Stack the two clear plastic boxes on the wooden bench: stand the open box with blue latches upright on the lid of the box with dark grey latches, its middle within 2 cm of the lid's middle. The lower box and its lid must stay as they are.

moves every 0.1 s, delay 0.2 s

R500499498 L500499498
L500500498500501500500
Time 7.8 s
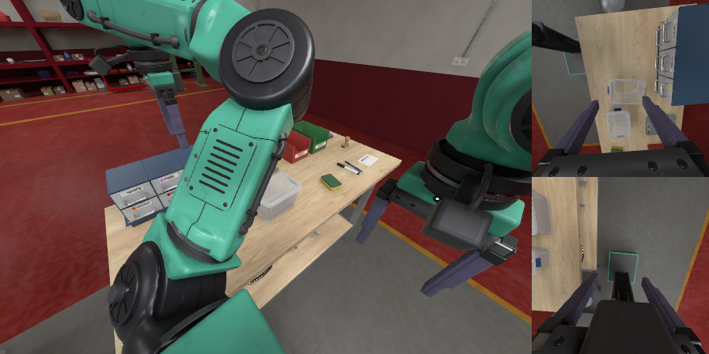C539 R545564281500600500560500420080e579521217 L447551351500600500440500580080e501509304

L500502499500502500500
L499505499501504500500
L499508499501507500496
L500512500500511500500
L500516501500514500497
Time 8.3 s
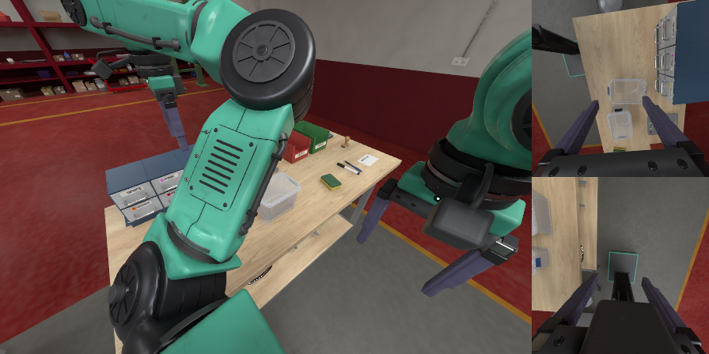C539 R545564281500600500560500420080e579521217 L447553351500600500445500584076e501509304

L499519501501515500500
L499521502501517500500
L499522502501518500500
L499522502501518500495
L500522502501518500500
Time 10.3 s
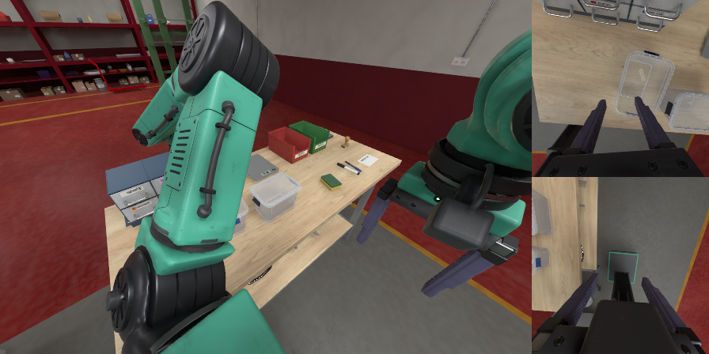C539 R545564281500600500560500420080e580521217 L446604359503600502570496571052e488507310

L499516501501514500500e484501505
L500513500501511500500
L500509499501507500500
L500505499500504500500
L500502499500502500500
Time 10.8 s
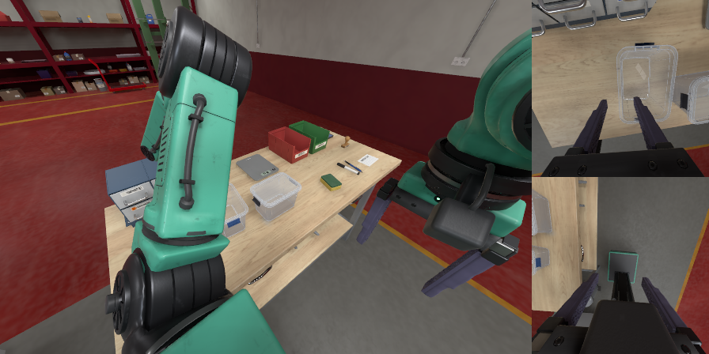C539 R545564281500600500560500420080e580521217 L446612360504600503585495552048e481507312

hold
hold
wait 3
L499498497
hold
hold
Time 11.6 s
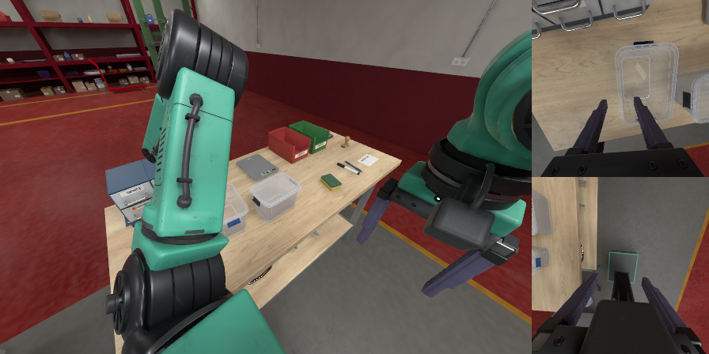C539 R545564281500600500560500420080e580521217 L446613360504600503586495551048e480508312

hold
L500501499
L500504499500500500497
L500509499
L500514500500501500497
L500518501
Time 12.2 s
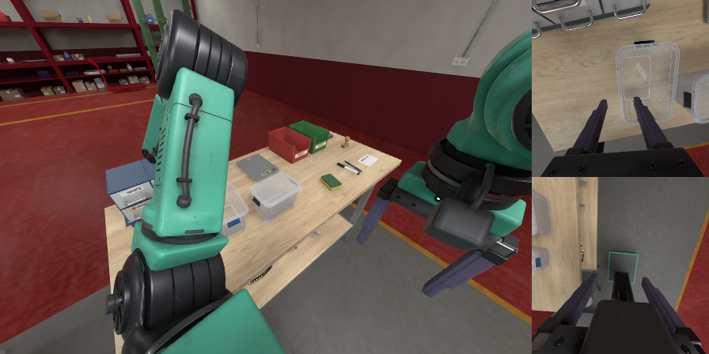C539 R545564281500600500560500420080e580521217 L446615360504600502586495551045e479508313

L500520501501500500497
L500520501
L500520501
L499518500
L500515500500500500497
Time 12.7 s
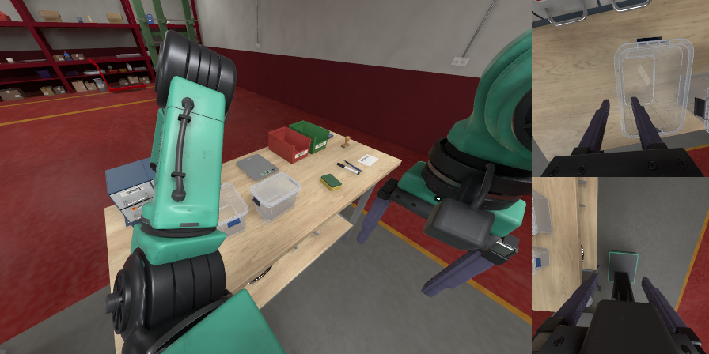C539 R545564281500600500560500420080e580521217 L446626361504600502586495550039e475513318

L500509500
L500505499
hold
hold
hold
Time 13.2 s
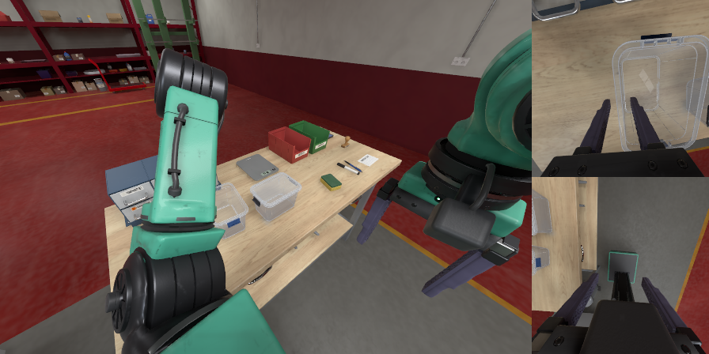C539 R545564281500600500560500420080e580521217 L446632362504600502586495550036e472516320

L500499499501500500464
hold
hold
hold
hold
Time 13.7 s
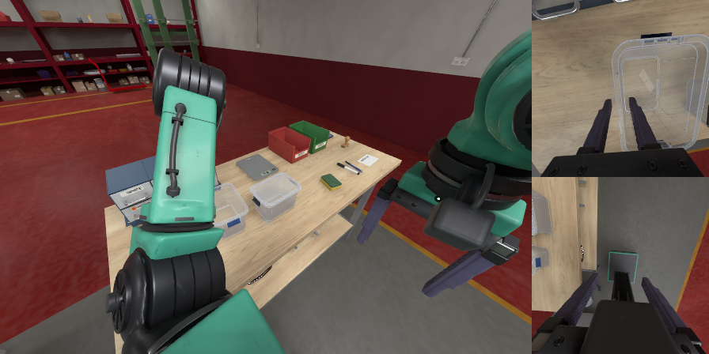C539 R545564281500600500560500420080e580521217 L446632362505600503586494550009e472516320

hold
hold
L499500498499500501500
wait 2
L499498498
L499495498
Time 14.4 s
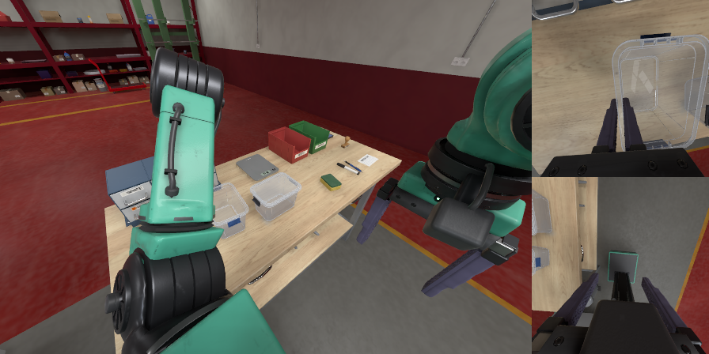C539 R545564281500600500560500420080e580521217 L446632362506600504586493550008e471516320

L499490498500500500500
L500484498
L501478498501500498500
L501473498
L500471498
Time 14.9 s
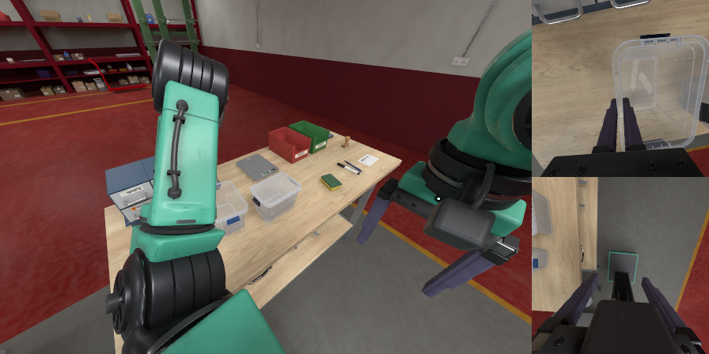C539 R545564281500600500560500420080e580521217 L446626361506600504586493550008e474512317

L500471499
L500471499
L500471499
L499472499
L499474498
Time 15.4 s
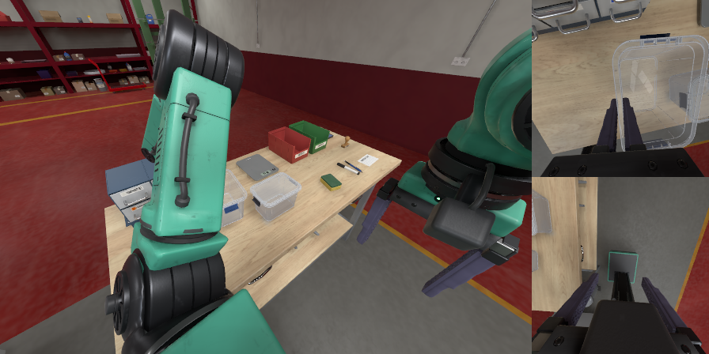C539 R545564281500600500560500420080e580521217 L446608362506600504586493550008e480507311

L499478498
L500482499
L500488499
L500493499
hold
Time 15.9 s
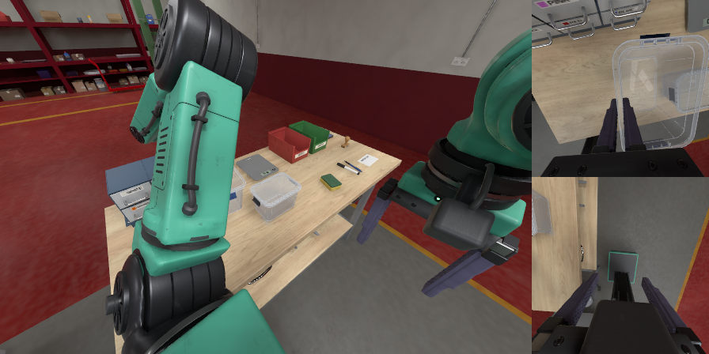C539 R545564281500600500560500420080e580521217 L446599362506600504586493550008e483505308

hold
hold
L501497498501499499500
L503496498501498499500
L505495497500496500500
L507493497500494500500
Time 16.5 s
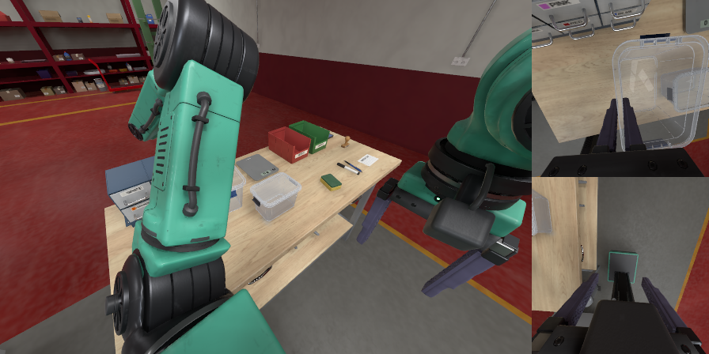C539 R545564281500600500560500420080e580521217 L447598362507600504585492551008e484504307

L511492497500491500500
L514492497500489500500
L518491497500487499500
L521490498500485499500
L524491498500484500500
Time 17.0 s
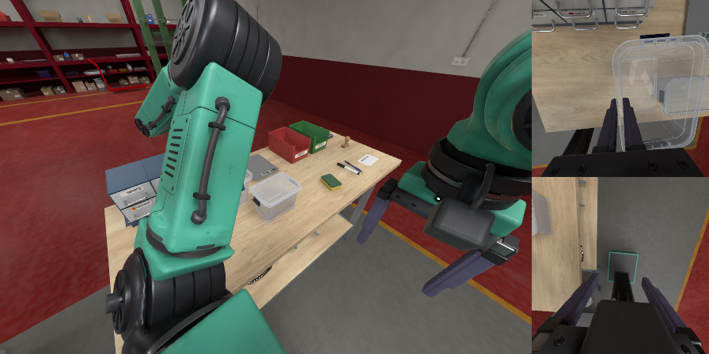C539 R545564281500600500560500420080e580521217 L454594361506600505574492567008e491504304

L526491499500483500500
L527492500500482499500
L528493501501482499500
L528495502501482499500
L529496502500482499500
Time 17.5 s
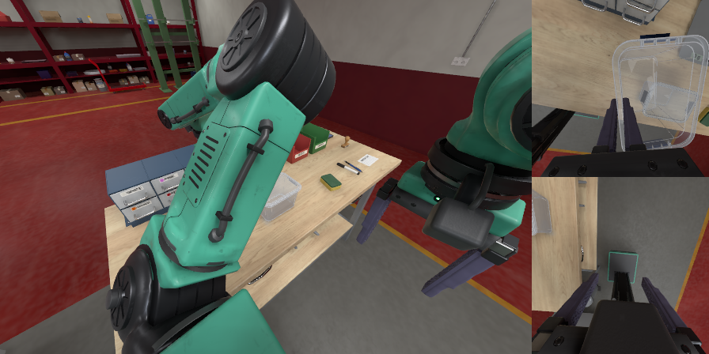C539 R545564281500600500560500420080e579521217 L470590362503600508545491589008e504507298

L529496503500482499500
L529497503500482499500
L530498504501482500500e516510492
L530499504501483500500
L530499505501483499500
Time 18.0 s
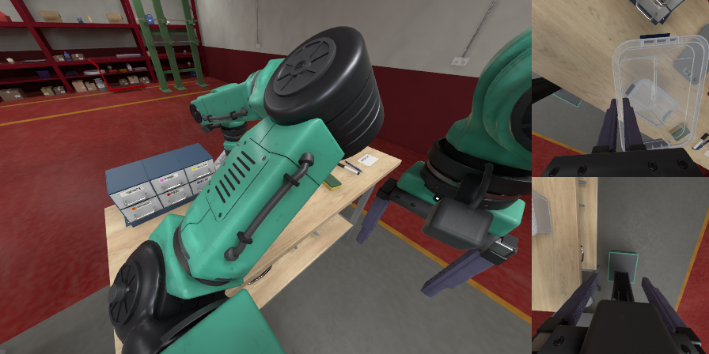C539 R545564281500600500560500420080e579521217 L486590365500600509511491599008e515513293

L530500506500482499500
L530500507500482499500
L530501508501482499500e506508499
L529502508501482500500e502504501
L528503508501482500500e501504504
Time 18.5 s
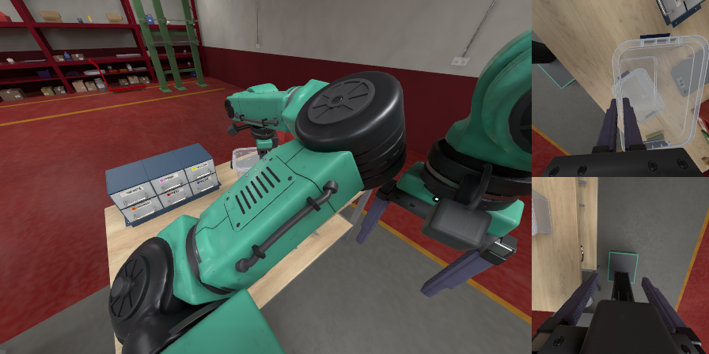C539 R545564281500600500560500420080e579521217 L501590368498600509480491598008e521519291

L527504508501483499500e500504507
L525505508501484499500e498503509
L521506508501486499500e498503509
L517506506501488499500e500506509
L513505504500491499500
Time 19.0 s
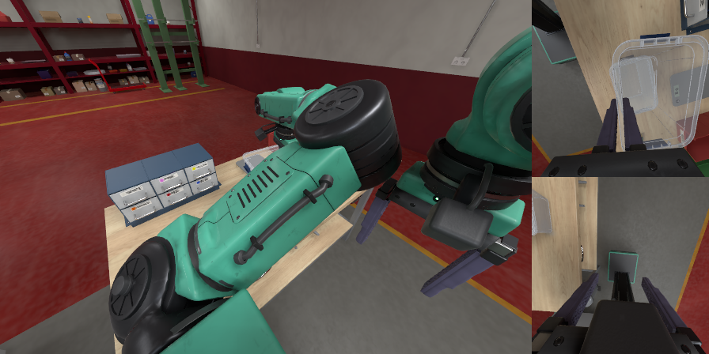C539 R545564281500600500560500420080e579521217 L516594374495600508451490587008e521521295

L509504503500493500500
L505502501501495500500
L503501500
L501500498501499500500
hold
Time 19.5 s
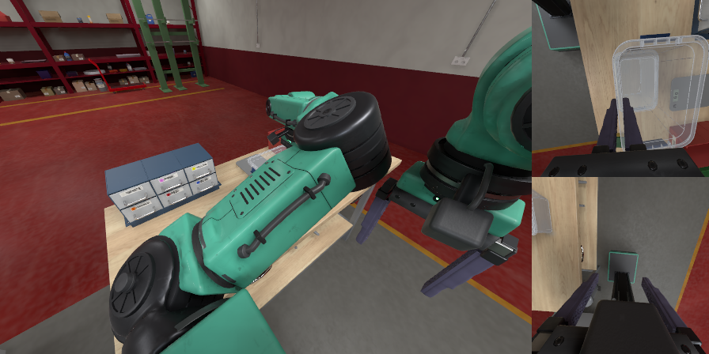C539 R545564281500600500560500420080e579521217 L521596376495600508441491580008e522524297

hold
hold
L499500499
L499503498
L499505498
L498506497500500501500
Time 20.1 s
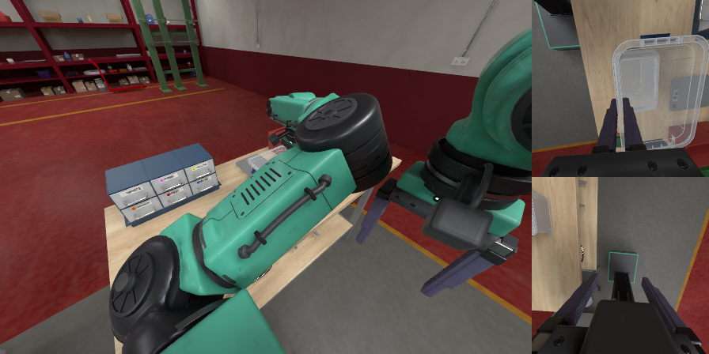C539 R545564281500600500560500420080e579521217 L521597376495600508440490580008e522525297

L498507497
L499507498
L499506498500499500500
L500505498
L500503498
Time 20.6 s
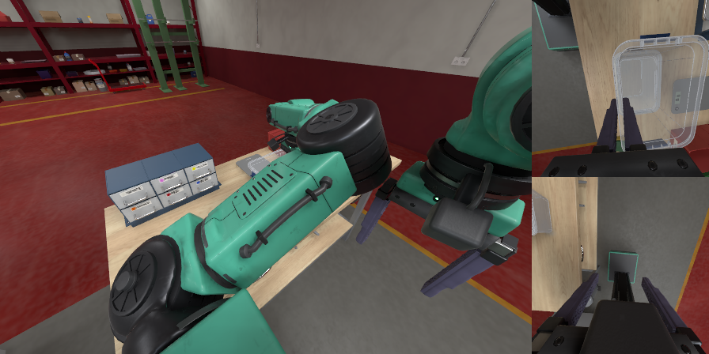C539 R545564281500600500560500420080e579521217 L520601376494600508440490580008e523526297

L500502498
hold
hold
hold
L499503499
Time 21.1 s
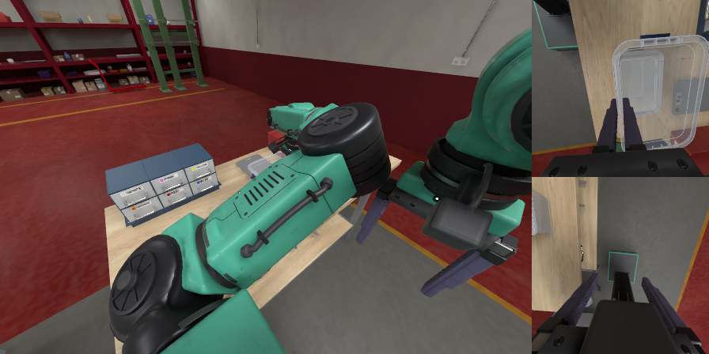C539 R545564281500600500560500420080e579521218 L520603376494599508440490579008e523527298

L499504499
L499504499
hold
hold
L499502499
L499500498499500500531
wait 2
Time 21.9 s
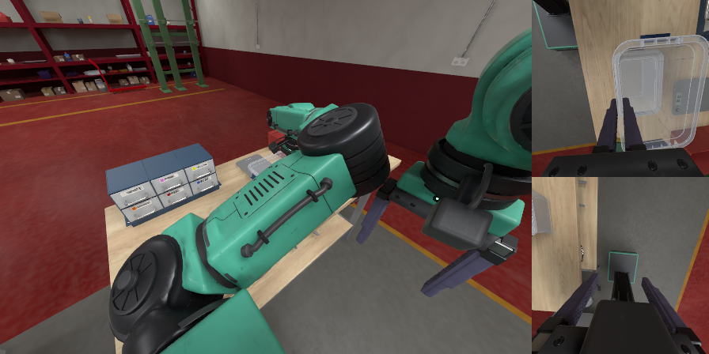C539 R545564281500600500560500420080e579521218 L520603376494599508440490579008e523527298

hold
hold
L499496498
L499494499
L500489499
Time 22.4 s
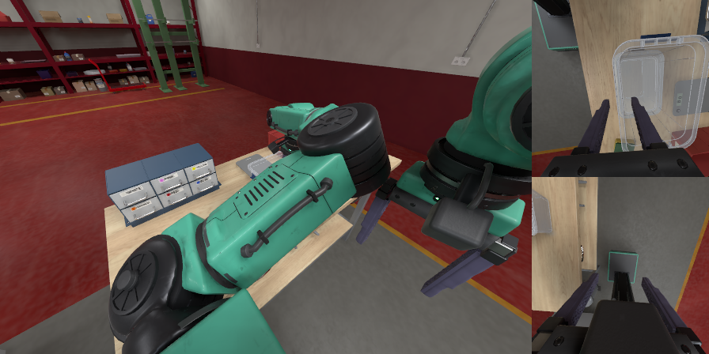C539 R545564281500600500560500420080e579521217 L520603375493600507440490579039e523527297

L500485498
L500480497
L500477497e495490499
L500484498e489484502
Le484482505
